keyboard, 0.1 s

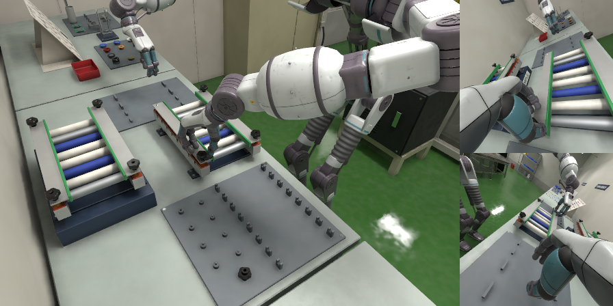R -330 597 1212, 0 100 0, 53 0 -85, 52, tips 21 22 153, 34 94 155, 9 94 154. L -83 615 727, 1 100 0, 88 -1 -47, 35, tips 26 -31 153, 33 -86 155, 9 -86 155. Base. Camera 723, 0 66 76, 100 0 0

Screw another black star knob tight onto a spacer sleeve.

L> s8 z2 thumb -2 1 0
